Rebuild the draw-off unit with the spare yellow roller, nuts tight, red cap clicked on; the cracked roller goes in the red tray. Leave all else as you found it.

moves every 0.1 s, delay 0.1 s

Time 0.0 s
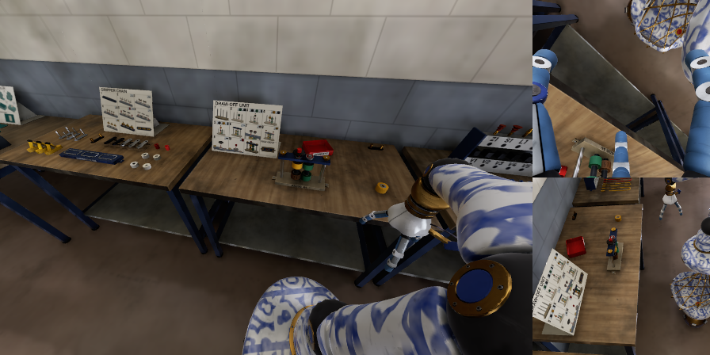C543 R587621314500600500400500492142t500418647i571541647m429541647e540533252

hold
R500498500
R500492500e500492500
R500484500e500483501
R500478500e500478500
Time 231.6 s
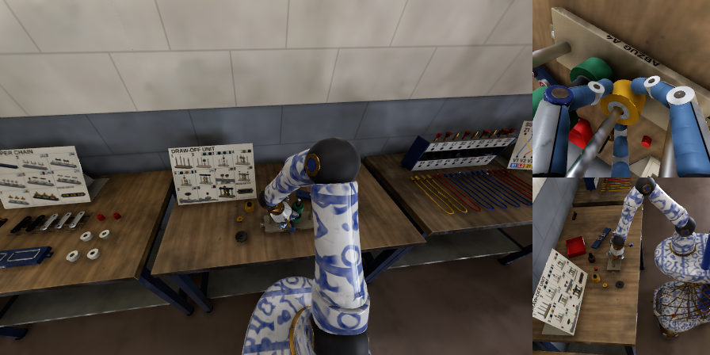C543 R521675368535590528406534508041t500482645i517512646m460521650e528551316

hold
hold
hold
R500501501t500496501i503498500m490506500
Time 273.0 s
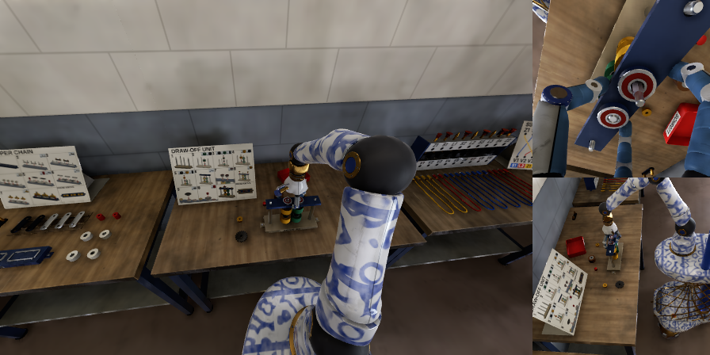C543 R526649372500600500490500599078t500477647i553532646m455533647e541543304

hold
R501501500t500502500i500492500m502495500
Rt500501500i501497500m500498500
R501500499t500499500i501500500m499500500
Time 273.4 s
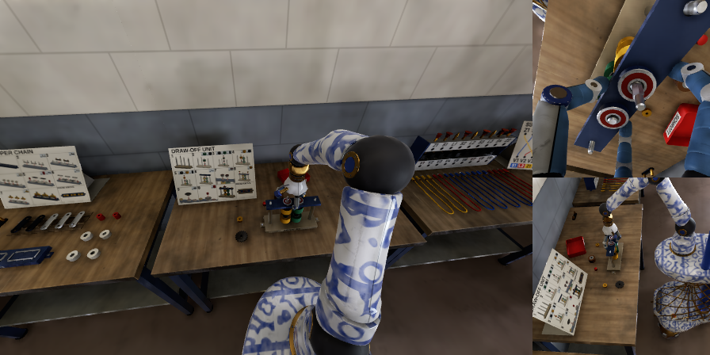C543 R526649372500600500490500599079t500475648i553532646m456534647e541543304

R500500499i501501500m498501500
R500499499t500500499i502501500m497501500
R500497500t500499499i503501500m496501500
R500490500t500493499i506502500m493501500
R500481500t500481499i511504500m486503500
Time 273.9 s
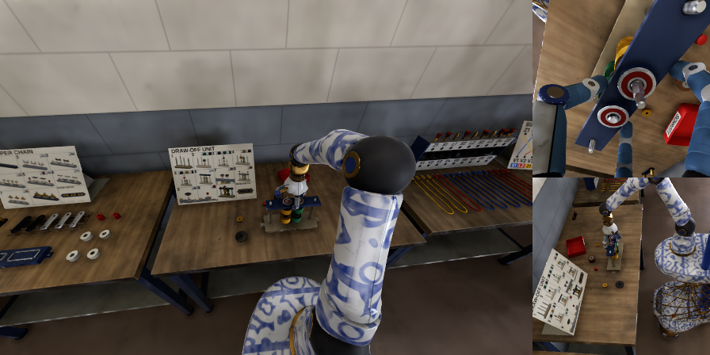C543 R526648372500600500490500599086t500473647i556534646m452536647e541543303

R500470500t500473499i513506500m483503500
R501463501t500468500i512506501m482505500
R506466509t500472500m487504500
R512474519
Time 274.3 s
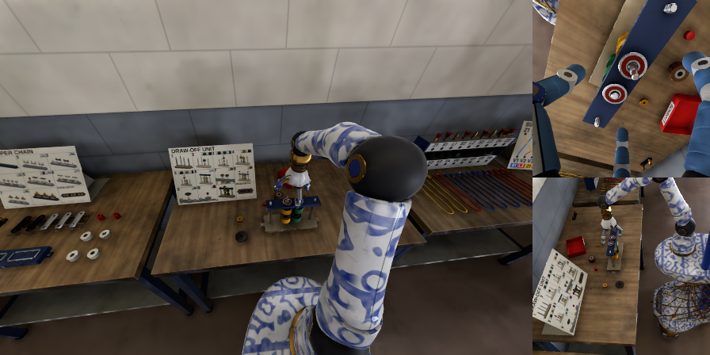C543 R527634374500600501490499599133t500438647i571541647m432541647e540540299

R520487531m497500500e512512521
R525499538500501500500i500499500
R527512541m500499500
R526522539m502499500
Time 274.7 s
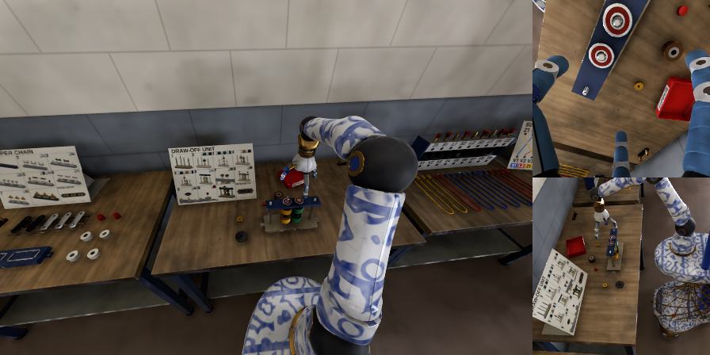C543 R536632388500600500491500600140t500430647i571541647m429541647e545547310

R525528537501501500500m503499500
R524532537i499500500m504498500
R524534536501501499500i498499500m504498500
R523534534501501499500i497498500
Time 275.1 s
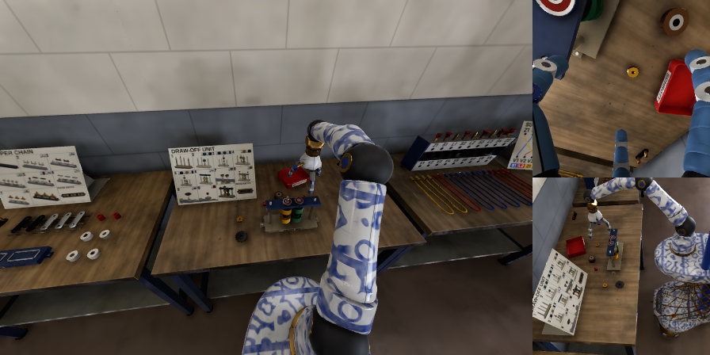C543 R546645403499600499492501600136t500430647i570540647m433539647e549561325

R521531531i496498500m503498500
R518527528501501500500i496498500m503498500
R513521521i496498499m504498499
R508514514i497498499
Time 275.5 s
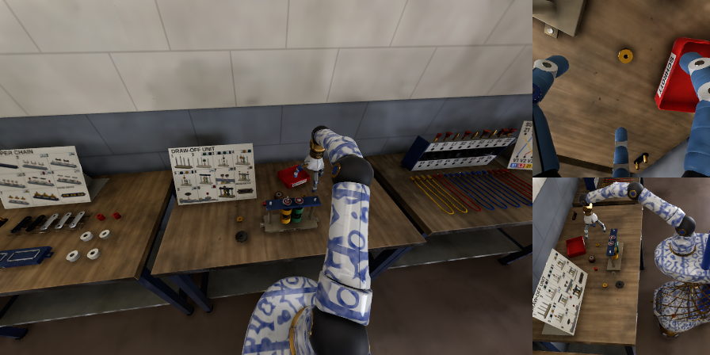C543 R554656414499600499493501600129t500430647i565538647m438536647e552577335

R504506506i497498500
R502502502i498499500
Ri498499500
hold
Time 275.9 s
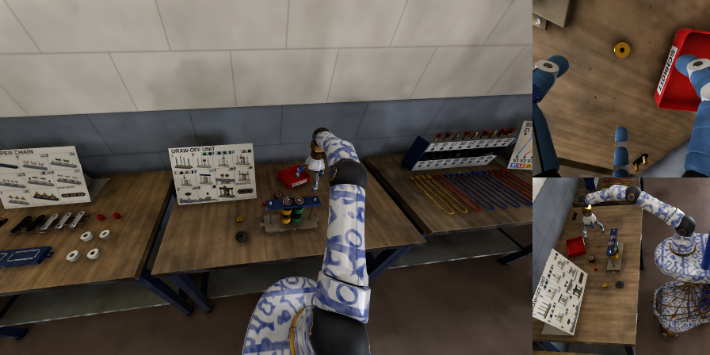C543 R555658416500600500493500600125t500430647i562536647m439535646e552579336

R498500499t500501500i498499500m503498500
R493501496t500507500i494497500m508495500
R489504493t500511500i490494500m511493500
R489514493t500510500i490494500m511493500
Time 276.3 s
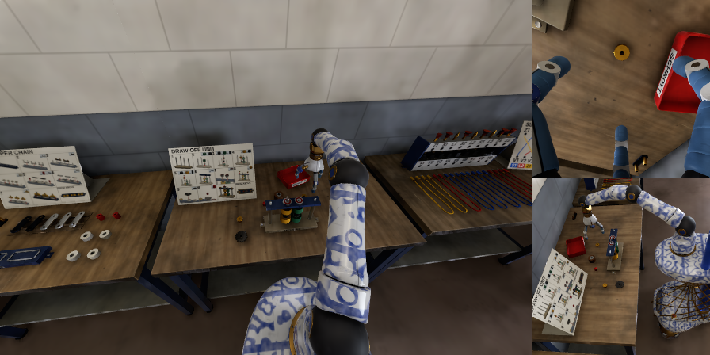C543 R552658415500600500493500600112t500436647i556533647m446532646e551577335

R492524495t500507500i490494500m511494500
R496529498t500505500i490494500m511494500
R499531499t500504500i490494500m511494500
R500531500t500506500i490494500m511494500
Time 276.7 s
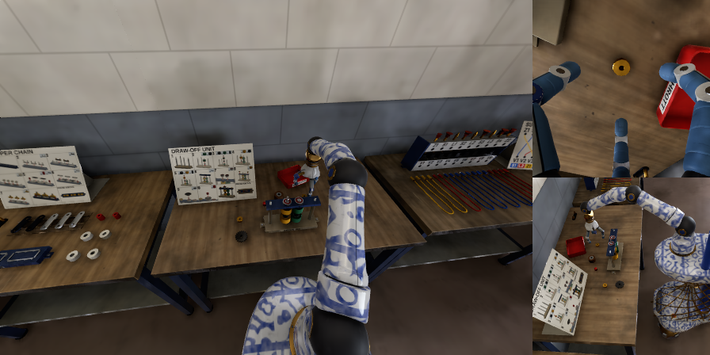C543 R550670413500600500493500600088t500444647i544526647m458524646e551580337

R500530500t500508500i490494500m509495500
R500527500t500509500i491495500m504497500
R500525500t500509500i496498500m503498500
R500518500t500511500i497498500
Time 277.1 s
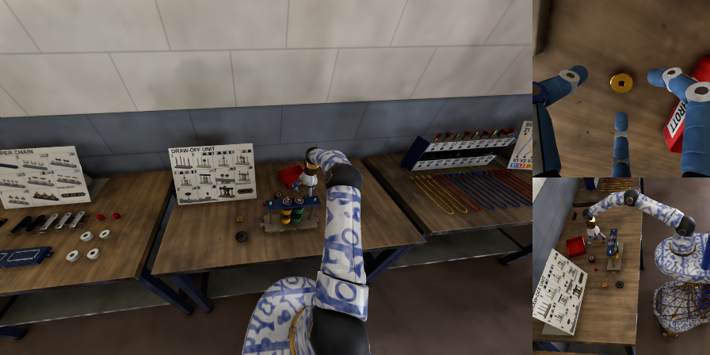C543 R550682413500600500493500600068t500453647i535520647m466520646e551585339

R500513500t500508499i490494498m511494498
Rt500501500i498499500m501500500
R501502500t500502500i499499500m501499500
Rt500502500i504502501m496502501
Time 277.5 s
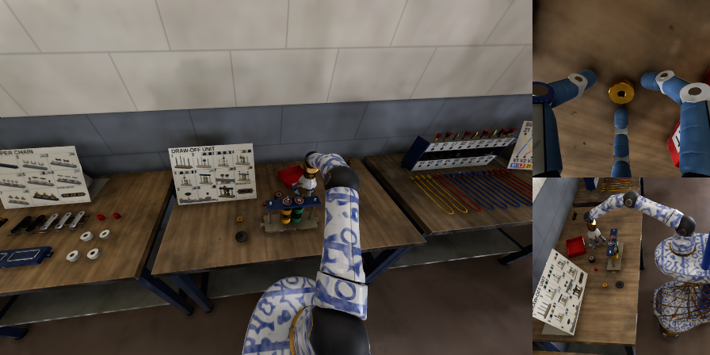C543 R550685413500600500493500600058t500459647i531517646m470518646e551587340

hold
Rt500502500i497499500m502499500
Rt500505500i495498500m504498500
hold
Rt500505500i496497500m504498500
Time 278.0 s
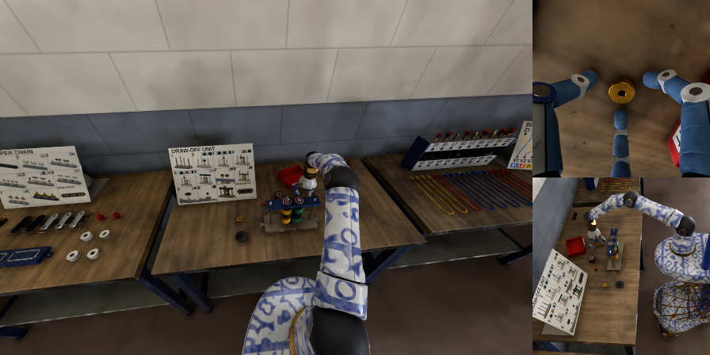C543 R550685413500600500493500600053t500464647i529517647m470517646e551587340

Rt500505500i496497500m504498500
Rt500505500i496497500m504498500
Rt500505500i495497500m504498500
Rt500505500i495498500m504498500
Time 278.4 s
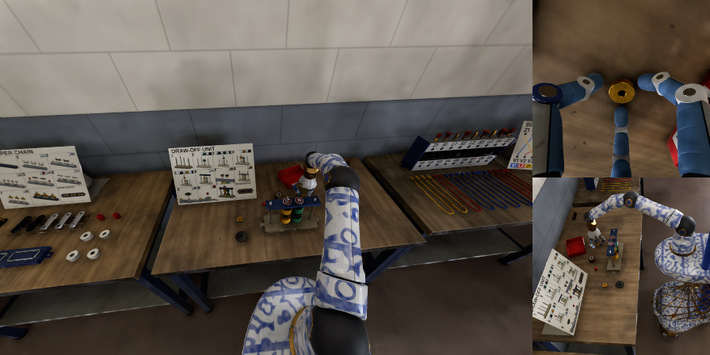C543 R550685413500600500493500600042t500470646i525514647m475515646e551587340

Rt500505500i495498500m504498500
Rt500505500i495497500m504498500
Rt500505500i496497500m504497500
Rt500505500i495497500m504497500
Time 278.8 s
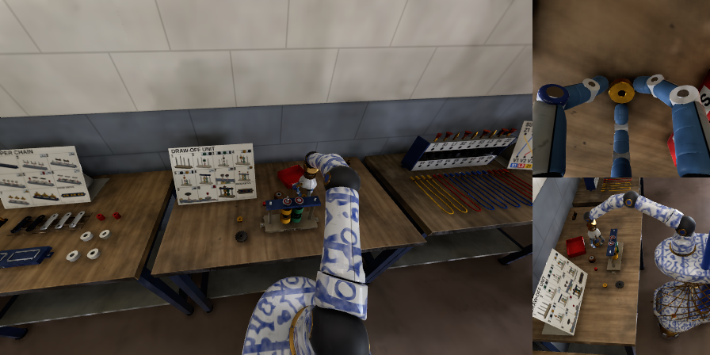C543 R550685413500600500493500600031t500476647i520512647m479512646e551587340

Rt500499500i499500500m504497500
Rt500499500m504498500
Rt500501500i498498499m501500500
Rt500506498i493495497m505498498
Rt500510497i489493495m508495496
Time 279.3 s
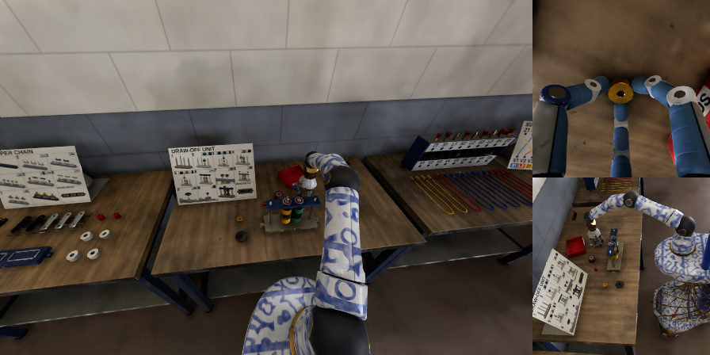C543 R550685413500600500493500600028t500477647i519511647m482510647e551587340

hold
Rt500508497m508495496
R500498500
R500491500
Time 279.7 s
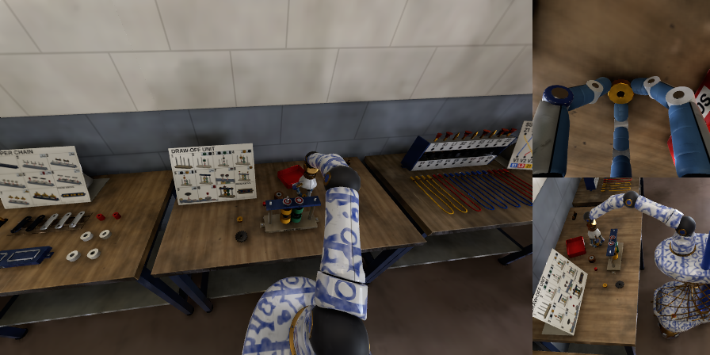C543 R550685413500600500493500600025t500479647i517511647m483510646e551587340

R500482500
R500470499
R500461500e502482491
R499456500t500509496i488492494m510495495
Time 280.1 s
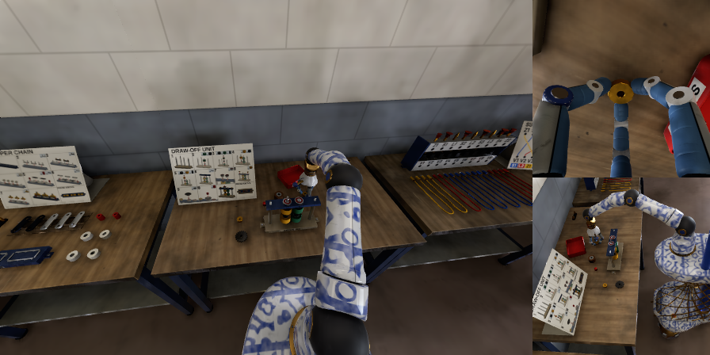C543 R550676413500600500493500600025t500478647i517511647m483510646e551581337

R500456499500498500500t500510496i487491494m511494495
R500459493500487500500i486491493m511494494
R500465488500474500500
R500472485499465500500i487491493
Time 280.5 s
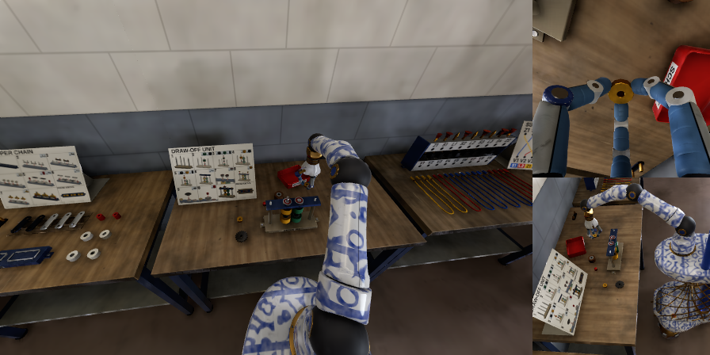C543 R550659412500600501480499598024t500479647i517511647m483510646e552572332

R500478483499460500500m511494495
R500482482500460500500
R500483482500460500500
R500483482499459500500
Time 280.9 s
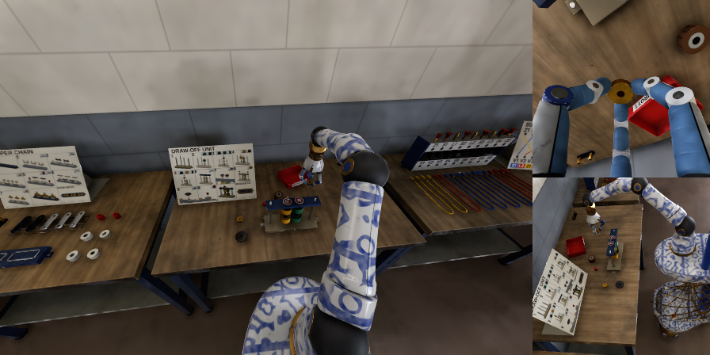C543 R550649405500600501430499572024t500479647i517511647m484509646e556564325

R500483482499458500500
R500483482500458500500e512487483
R500484482500459500500e512489484
R501487481499459500500e511490484
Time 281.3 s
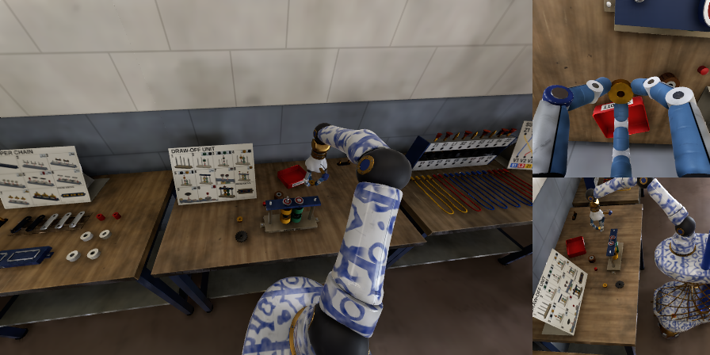C543 R550642397500600501402500518024t500479647i517511647m484509646e560558317

R500489480499459500500
R500491479499459500500
R500493478500459500500
R500497477499459500500
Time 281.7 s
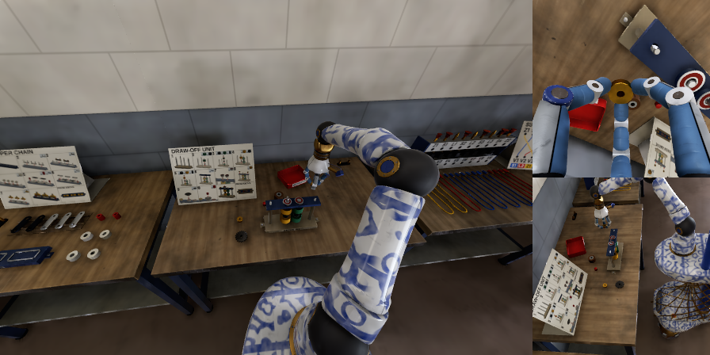C543 R550638389500600500409500459024t500479647i517511647m484509646e564553309

R499499476499460500500
R500501479499464500500
R500502481500468501500t500511495i488490493m511495495
R500506487500478501500
